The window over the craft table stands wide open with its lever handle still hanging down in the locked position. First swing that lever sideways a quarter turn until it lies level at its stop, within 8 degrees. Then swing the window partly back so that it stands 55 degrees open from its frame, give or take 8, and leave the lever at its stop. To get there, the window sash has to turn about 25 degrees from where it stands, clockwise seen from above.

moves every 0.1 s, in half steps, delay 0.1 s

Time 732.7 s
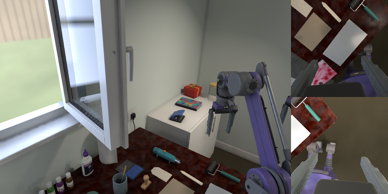C524 R675621442500600500599500512080e684615367 L587621428500600500599500512080e597612351

hold
R500496500e500496500 L500496500e500496500
R500488500e501488498 L500488500e499486498
R500476500e501476498 L500476500e501476498
R500462500e498470506 L500464500e499468502
R499450502e497474526 L499450502e498468516
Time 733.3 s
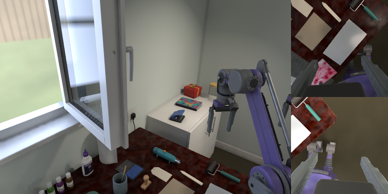C524 R675619441500600500599500512080e684610364 L587619428500600500599500512080e597608348

R498440506e495474538 L499442504e497466526
R498438506e494476542 L499438504e496470534
R500438500e498466522 L500438500e497470532
R500446500e500456506 L500446500e499460512
R499448502500500500500e500452500 L502452501e501452498
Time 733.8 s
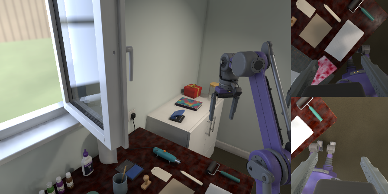C524 R675602442500600501599500512080e683600370 L587602428500600500599500512080e597598354

R499452502e502448494 L501454502e501446488
R499460502e504446480 L499460502e501452488
R500460500e503444476 L500462500502500501500e503450482
R500456500e504438472 L500458500e503442476
R500458500e504432464 L499458502e502440478
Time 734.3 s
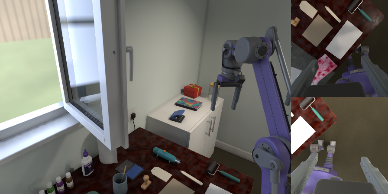C524 R674590442500600501599500512080e684588369 L587590428500600501599500512080e597585352

R501460502e505430462 L499458502e502440478
R499458502e505434466 L499458502e502440478
R500458500e504436470 L500460500e502442478
R500464500e504438466 L500464500e503442474
R500474500e505440462 L500472500e504446470
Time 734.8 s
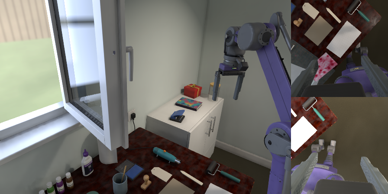C524 R675579442500600501599500512080e685570361 L587579428500600501599500512080e598569346

R500486500e504458470 L500486500498500499500e503460476
R501498498 L501498498
hold
hold
R500492494500500500500
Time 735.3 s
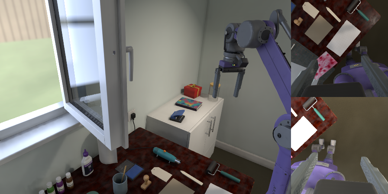C524 R675578442500600500599500512080e685561354 L587577428500600500599500512080e598561341

hold
L493500509499502502497
L476498504495510509500
L454494499493518519491
L431488501486528527500
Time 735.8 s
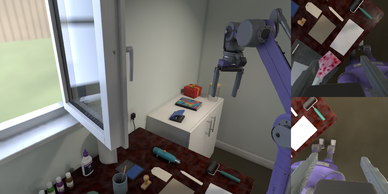C524 R674577442500600500599500512080e685562355 L584577428495600498600505507072e598561342

L411486506481536532494
L397482510475542537500
L390478508470544539493
L388474506464542540500
L389472504458538538493
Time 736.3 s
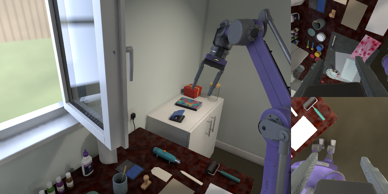C524 R674577442500600500599500512080e685562355 L559572430463591485590532469058e596564353

L390468506454536537500
L392464507450534536493
L394462507447530533500
L396460506444524530496
R500500500 L398458506440520529500
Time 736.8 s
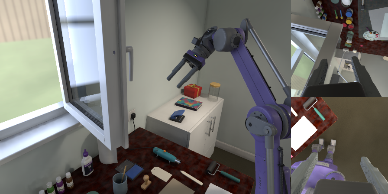C524 R674577442500600500599500512080e685562355 L530563431431564466564532430040e593567364

L404458508440516527500
L417460507446510522500
L434466506453506518500
L451474503467504513500
L470484502479502509500
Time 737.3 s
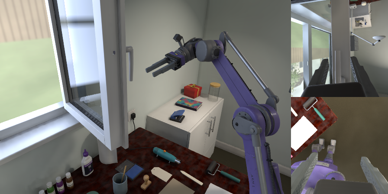C524 R674577442500600500599500512080e685562355 L509553433418529451552504415040e588572373

L485492500488500505500
hold
hold
L496500499
L479504486
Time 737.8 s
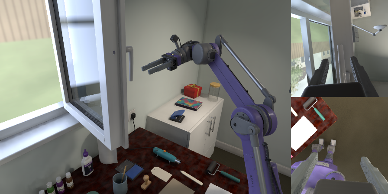C524 R674577442500600500599500512080e685562356 L506552433417523450552500414040e587573374

L458508471
L444512461
L441514460
L449512467
L462510474
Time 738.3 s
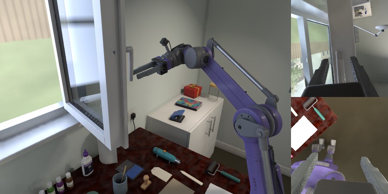C524 R674577442500600500599500512080e685562356 L495554426417523450552500414040e585570367

L473508484
L484504491
hold
hold
L500500500500500500460
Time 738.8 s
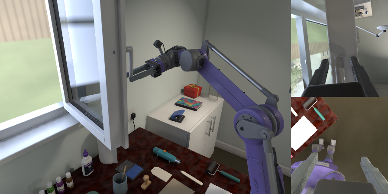C524 R674577442500600500599500512080e685562356 L488556422417523450552500414040e585569365

L500500500
hold
hold
hold
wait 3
L494500507507500504500
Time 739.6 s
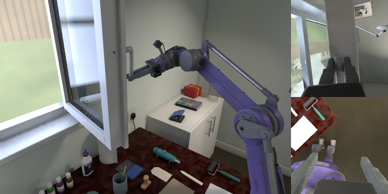C524 R674577442500600500599500512080e685562356 L488556421417523450552500414017e585569365

L487500515516502509500
L478498525527502516500
L469496537534504520500
L462492545535506523500
L460488547535506523500
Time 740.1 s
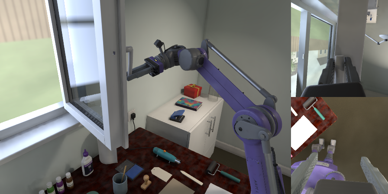C524 R675576441500600500599500512080e685562356 L487556423415524453552518416018e583570366

L465484544535506524500
L468480541535508524500
L468476539535510524500
L471474537535508524500
L473470536534508526500
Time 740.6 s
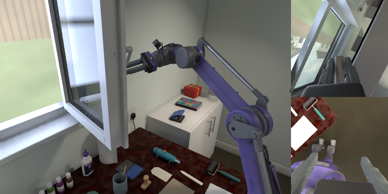C524 R675577441500600500599500512080e685562356 L479552432409521463542554427018e581572370

L474466534534510526500
L476464533534510526500
L479462531534510526500
L482460528532510528500
L482458526532510528500
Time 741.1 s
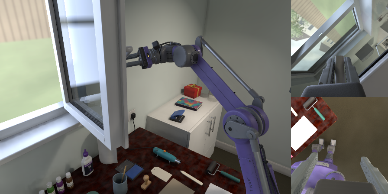C524 R674577441500600500599500512080e685562356 L474545437404512473525580446017e580573371

L485454525532510528500
L488452521532512528500
L491452518531512530500
L493450517531512530500
L496450513531512530500
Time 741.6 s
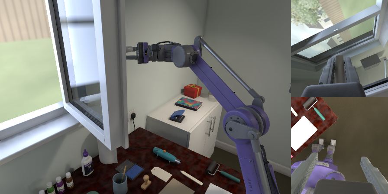C524 R674577442500600500599500512080e685562356 L471537441402499480506594466017e580572370

L499450512531512530500
L502454509525510528500
L502458507521508523500
L504466507516506517500
L503474505509506513500
